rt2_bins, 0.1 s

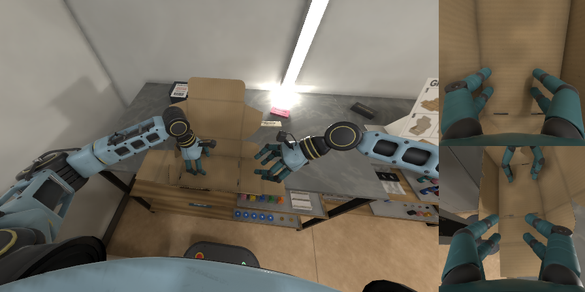R 387 -96 107, -4 69 -72, 99 -4 -10, 40, tips 19 -28 131, 19 28 131, -19 28 131, -19 -28 131. L 425 116 22, 0 -24 -97, -100 0 0, 65, tips 18 41 131, 19 -41 131, -19 -41 131, -19 41 131. Base. Head 7 53. Camera 126 9 539, 60 7 -80, 12 -99 0

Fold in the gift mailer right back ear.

0 136 122 124 138 136 126 162 128 128 128 128 128 128 128 128 128 128 128 128 128 128 128 128 128 128 107 128 128 128 128 128 128 128 128 128 128 128 128 128 128 128 128 128
